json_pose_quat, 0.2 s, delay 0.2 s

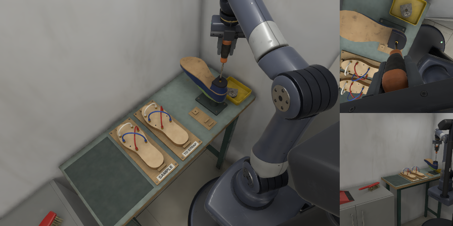R 389 -180 327, 0 0 -100, -80 -59 0, 29. Base. Camera 56 363 884, 43 -35 -83, -70 -71 -7
{"arm": {"position": [0.389, -0.180, 0.327], "rotation": [0.000, -0.893, 0.451, 0.000], "gripper": 0.029}, "base": [0.000, 0.000, 0.000]}

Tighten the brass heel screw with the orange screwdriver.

{"arm": {"position": [0.390, -0.180, 0.329], "rotation": [0.000, -0.999, 0.044, 0.000], "gripper": 0.000}}
